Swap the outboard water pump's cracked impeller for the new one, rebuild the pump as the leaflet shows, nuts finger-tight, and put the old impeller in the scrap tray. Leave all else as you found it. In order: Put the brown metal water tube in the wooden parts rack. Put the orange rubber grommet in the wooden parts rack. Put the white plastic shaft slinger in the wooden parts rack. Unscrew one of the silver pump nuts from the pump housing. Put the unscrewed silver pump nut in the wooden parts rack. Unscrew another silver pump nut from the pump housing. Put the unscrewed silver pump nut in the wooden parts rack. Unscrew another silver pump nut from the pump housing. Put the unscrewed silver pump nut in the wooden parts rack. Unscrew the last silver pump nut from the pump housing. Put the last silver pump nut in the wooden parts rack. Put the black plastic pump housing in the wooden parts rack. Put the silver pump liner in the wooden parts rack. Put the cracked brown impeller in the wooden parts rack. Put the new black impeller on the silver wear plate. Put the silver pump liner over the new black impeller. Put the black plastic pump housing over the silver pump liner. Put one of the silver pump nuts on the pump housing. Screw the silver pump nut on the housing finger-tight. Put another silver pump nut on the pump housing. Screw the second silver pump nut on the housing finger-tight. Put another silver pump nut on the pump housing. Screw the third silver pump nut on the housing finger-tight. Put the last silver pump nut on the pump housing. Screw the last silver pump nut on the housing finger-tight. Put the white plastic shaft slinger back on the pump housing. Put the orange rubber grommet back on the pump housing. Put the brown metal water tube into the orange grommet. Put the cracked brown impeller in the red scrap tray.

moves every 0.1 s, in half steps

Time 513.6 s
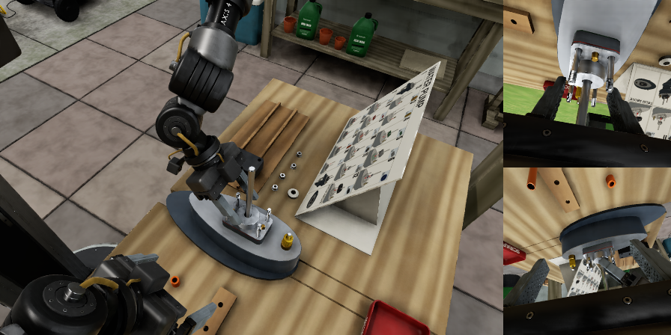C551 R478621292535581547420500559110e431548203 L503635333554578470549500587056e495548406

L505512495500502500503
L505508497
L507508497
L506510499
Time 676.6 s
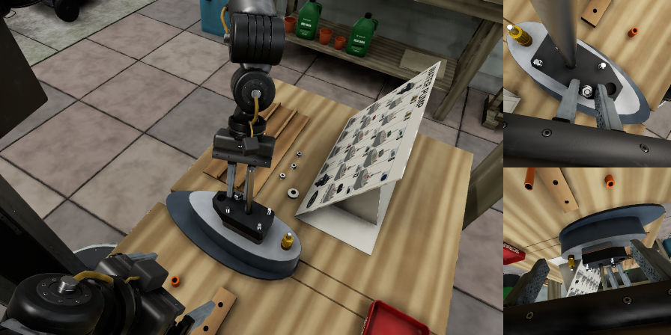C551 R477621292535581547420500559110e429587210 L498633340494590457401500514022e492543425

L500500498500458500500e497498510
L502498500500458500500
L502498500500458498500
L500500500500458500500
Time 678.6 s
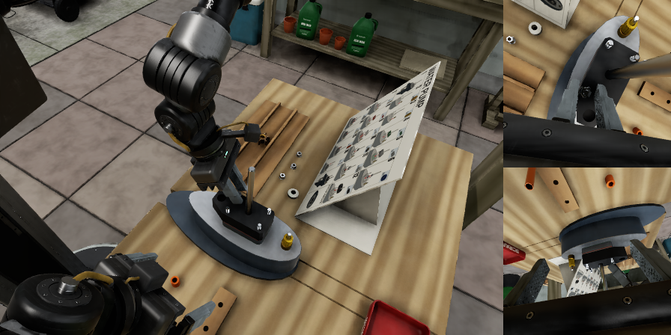C551 R477621292535581547420500559110e429587210 L499633341543590490478500402022e499535389

L500500502500456500500
L500498502500460500500
L500498500502474500500
hold
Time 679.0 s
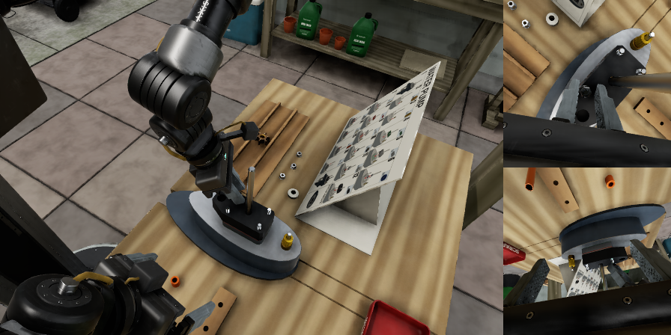C551 R477621292535581547420500559110e429587210 L499633341544590501501500400022e499533378

L500500500500498500500
hold
hold
L500500500500500500478
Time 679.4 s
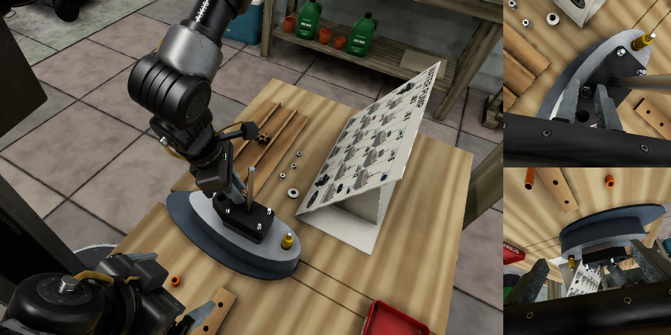C551 R477621292535581547420500559110e429587210 L499633341544590500501500400022e498533378

hold
hold
hold
hold
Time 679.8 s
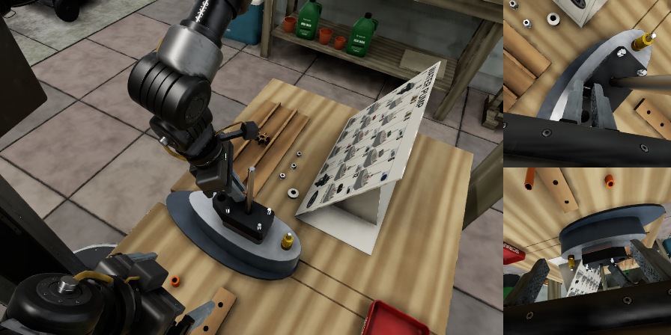C551 R477621292535581547420500559110e429587210 L499633341544590501501500400012e498533378

hold
L500500498500510500500
L500500498500526500500
L498500498500538500500e503504549
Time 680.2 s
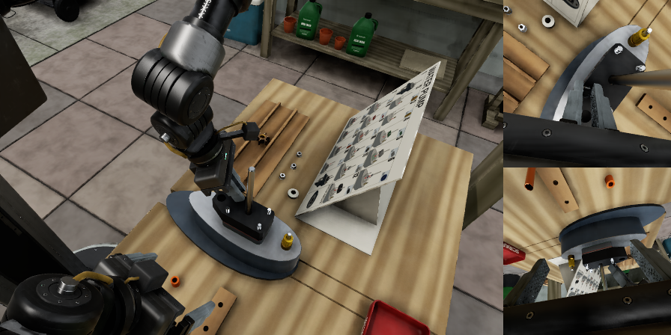C551 R477621292535581547420500559110e429587210 L499633341543590496490500401012e499533381

L498500498500542500500
L498500498500542500500
L498500498500542500500
L498500498500542500500
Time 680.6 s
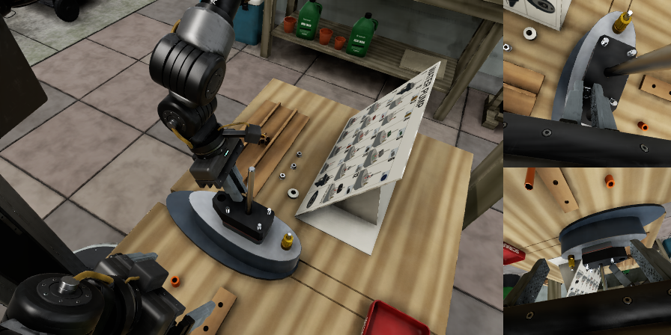C551 R477621292535581547420500559110e429587210 L499633341540590483461500408012e499536394

L498500500500542500500
L498500500500542500500
L498500500500542500500
L498500500500542500500e484514566
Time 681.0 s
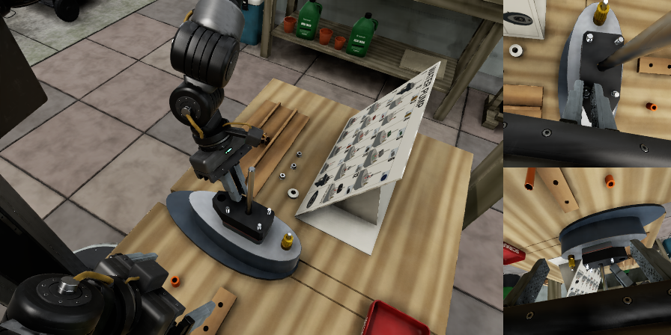C551 R477621292535581547420500559110e429587210 L499633341534590472436500423012e497540409

L498500500500544500500
L498500502500542500500
L498500502500542500500
L498500502500542500500
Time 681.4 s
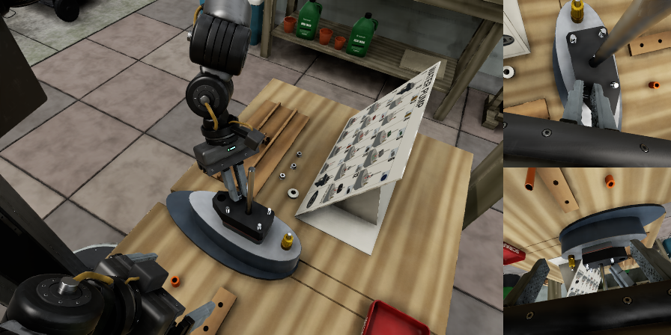C551 R477621292535581547420500559110e429587210 L499633340524590463416500446012e494543420

L498500502500542500500
L498500502500542500500
L498500502502542500500
L498500502502542500500e494494511
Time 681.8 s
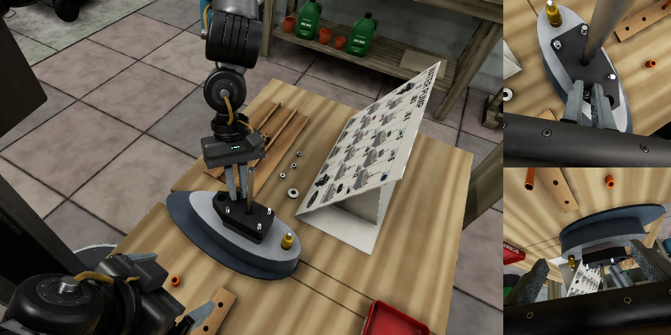C551 R477621292535581547420500559110e429587210 L498633340512590458404500473012e492544426

L497500504502542500500
L497500504500542500500
L497500504500542500500
L497500504500542500500
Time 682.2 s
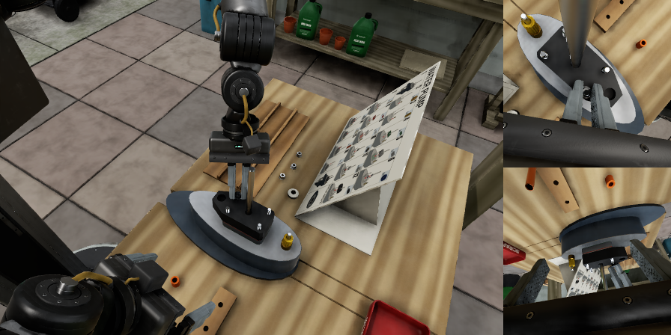C551 R477621292535581547420500559110e430587210 L498633340499590455400500503012e491544427

L499500504502542500500e506490485
L497500504502542500500
L497500504502542498500
L497502504502542498500
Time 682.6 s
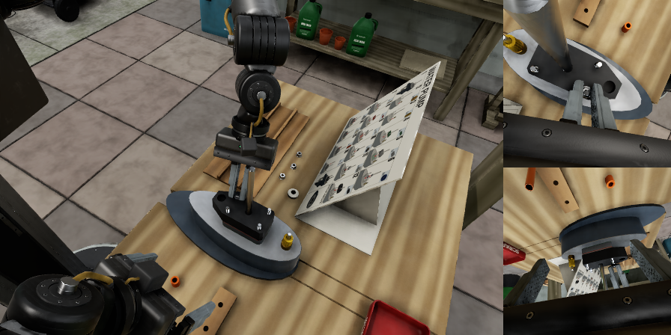C551 R477621292535581547420500559110e430587210 L497633340486590458405500532012e492542424

L499502504502542500500
L499502504502532500500
hold
L501502504500504500500
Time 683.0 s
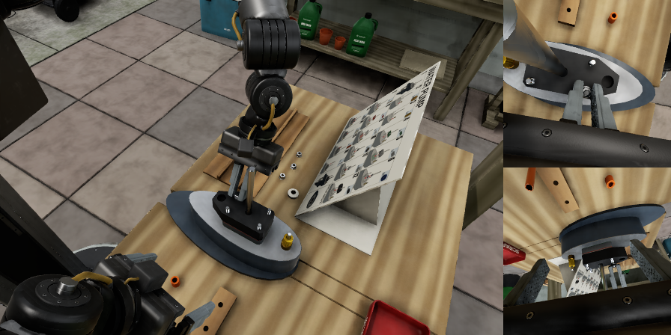C551 R477621292535581547420500559110e430587210 L497633340478590461413500549012e494541420

hold
hold
L502502502502500498514
L502502502502500498510
hold
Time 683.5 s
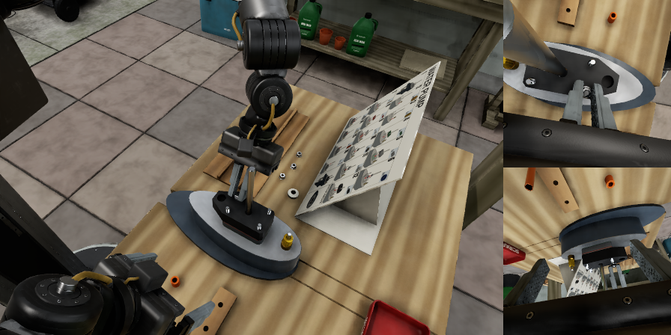C551 R477621292535581547420500559110e430587210 L497633340478590462413500550017e494541420

hold
L500500500500496500500
L498498500500482500500e497496510
L498498500500468500500
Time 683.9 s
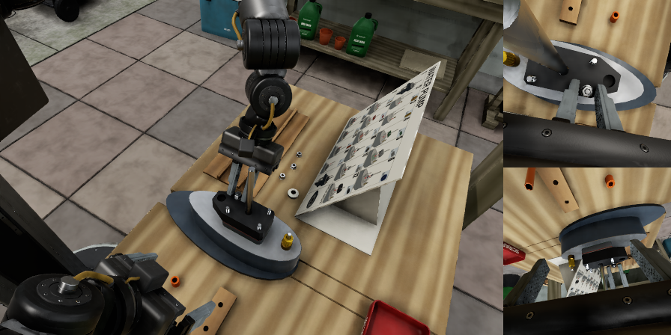C551 R477621292535581547420500559110e430587210 L497633340480590461411500545022e494541420

L500498500500460500500
L502500500500458500500
L504498499500456500500
L502500500500458500500
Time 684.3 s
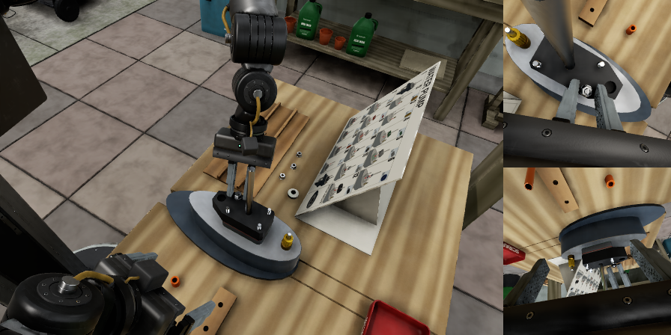C551 R477621292535581547420500559110e429587210 L498633340492590457402500518022e492542425

L500500500500458500500
L500500500500458500500
L502500500500458500500
L502500500500458500500
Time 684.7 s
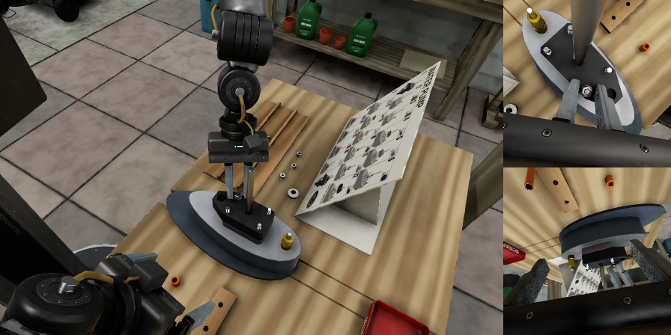C551 R477621292535581547420500559110e429587210 L498633340505590457401500488022e491544427

L500500500500458500500e503494490
L500500500500458500500
L502498500500458500500
L502498500500458500500
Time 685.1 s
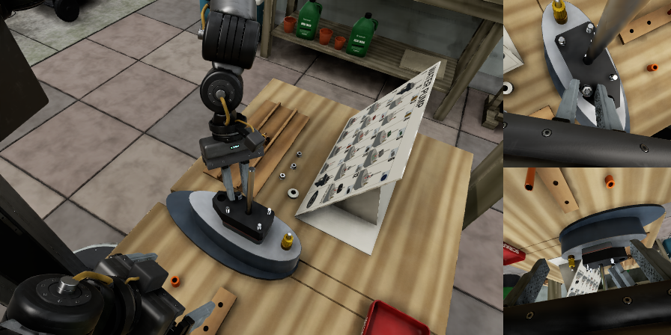C551 R477621292535581547420500559110e430587210 L498633341518590460409500459022e492543425

L500500500500458500500
L500500500500458500500
L502500500500458498500
L502500500502458500500
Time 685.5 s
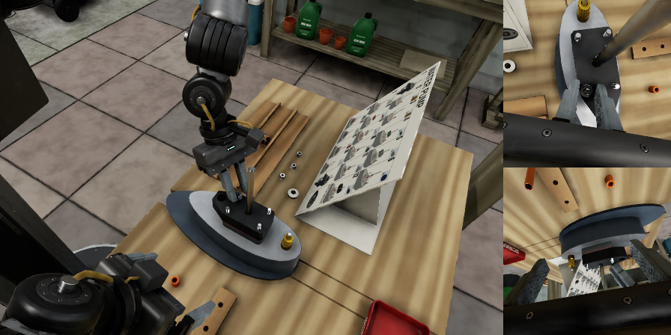C551 R477621292535581547420500559110e430587210 L499633341529590466425500434022e495542418

L500498500502458500500
L502498500500456500500
L500498500500456500500
L500500502500458500500e512474421
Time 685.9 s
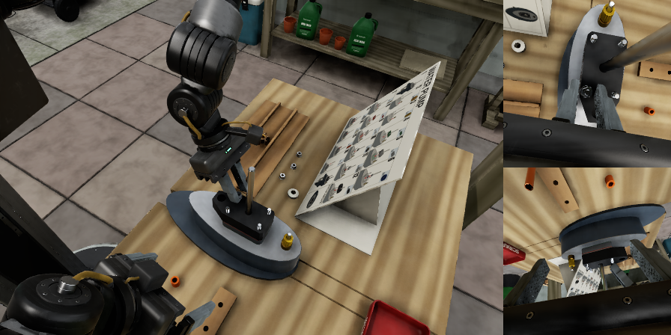C551 R477621292535581547420500559110e430587210 L499633341537590477448499415022e498539405

L502500502502458500500
L502500500500458500500
L500502502500456500500
L497502504500456500500
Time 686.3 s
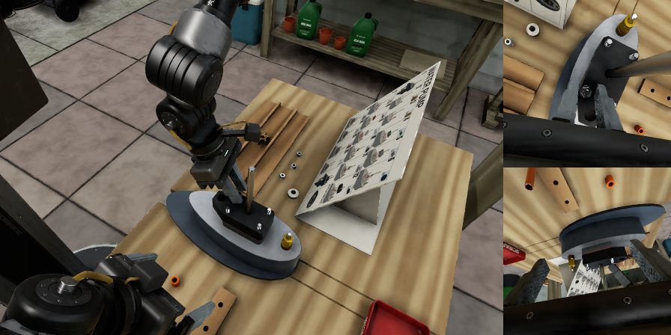C551 R477621292535581547420500559110e430587210 L499633341542590488474499403022e499535390

L500500502502458500500
L500498500502460500500
L500498500500474498500
hold
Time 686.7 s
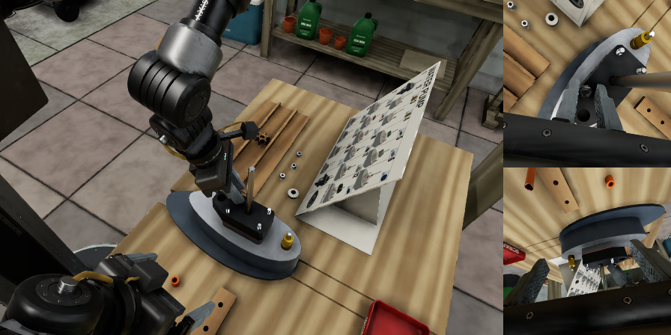C551 R477621292535581547420500559110e430587210 L499633341544590500500500400022e498533378

L500500502500498500500
hold
hold
L498500498500500500478
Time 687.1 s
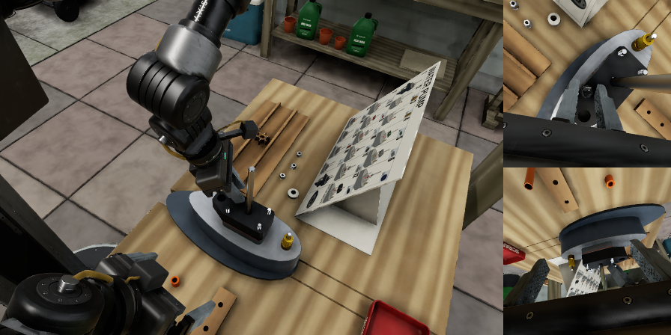C551 R477621292535581547420500559110e430587210 L499633342544590500501500400022e498533378

hold
L500500500
hold
hold
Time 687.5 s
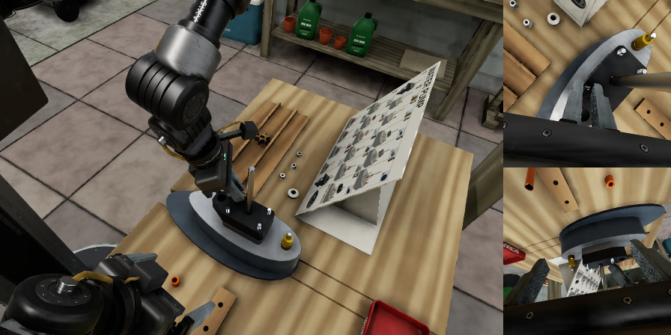C551 R477621292535581547420500559110e430587210 L499633341544590500501500400012e498533378

hold
L500500500500510500500
L500500500500526500500
L500500498500538500500
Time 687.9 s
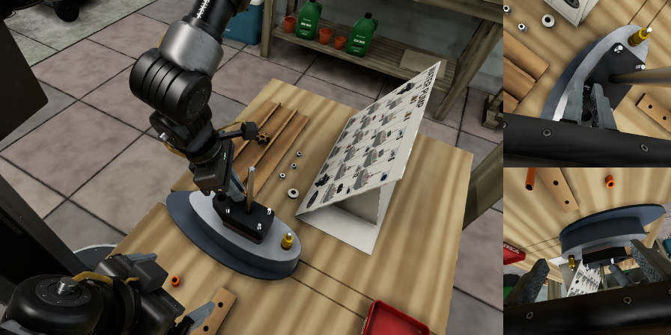C551 R477621292535581547420500559110e430587210 L499633341544590495490500401012e499533381

L500500498500542500500
L501500496500542500500e500508563
L501500496500542500500
L501500496500542500500
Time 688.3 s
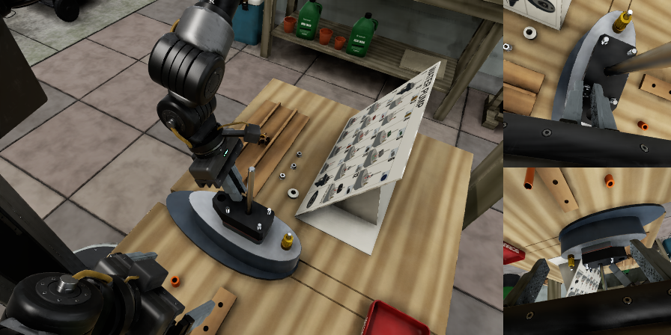C551 R477621292535581547420500559110e429587210 L499633341540590483461500408012e499535394

L500500498500542500500
L500500498498542500500
L500500498498542500500
L500502498500542500500
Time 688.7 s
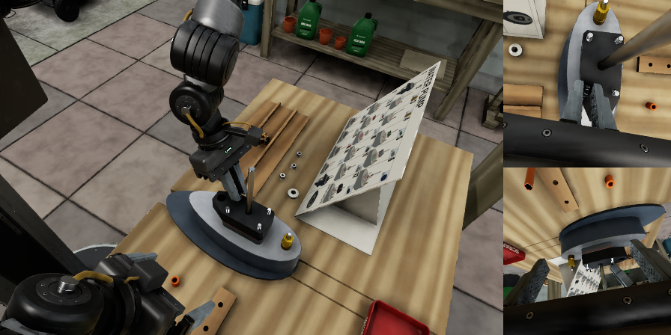C551 R477621292535581547420500559110e429587210 L499633341534590472436500423012e497540409

L500502500500542500500
L500502500500542500500
L500502500500544500500e483508548
L500502500500542500500
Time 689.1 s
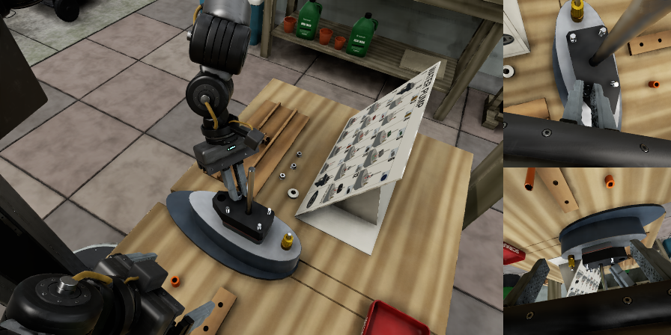C551 R477621292535581547420500559110e429587210 L498633340524590463416500446012e494543420

L500502500500542500500
L500502498500542500500
L500502498500542500500
L500502498500542500500
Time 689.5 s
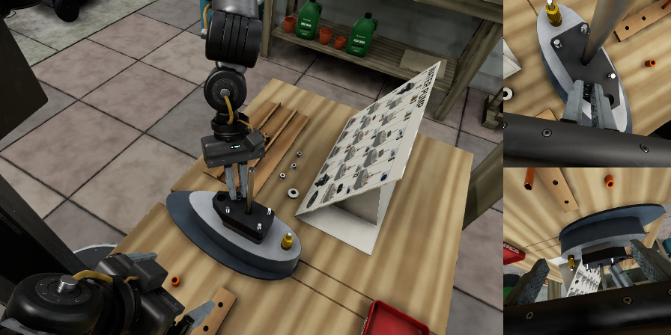C551 R477621292535581547420500559110e430587210 L498633340512590457404500473012e492544426

L500502498500542500500
L500502500500542498500
L500502500500542498500e503488494
L500502500500542498500
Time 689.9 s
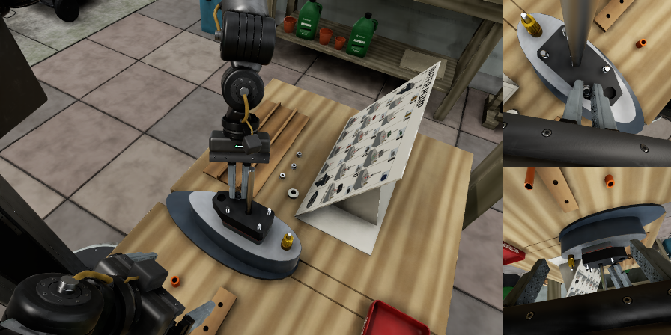C551 R477621292535581547420500559110e429587210 L498633340499590456400500503012e491544427

L500502500502542500500
L500502500502542500500
L500502500500542500500
L500502500500542498500
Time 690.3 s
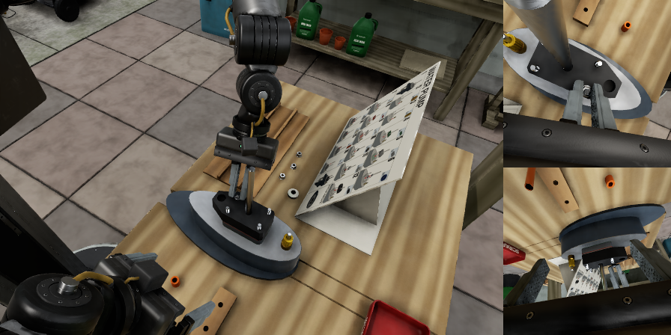C551 R477621292535581547420500559110e429587210 L497633340485590458405500532012e493542423

L500502502500542498500
L500502500500532498500
hold
L500502500502504500500
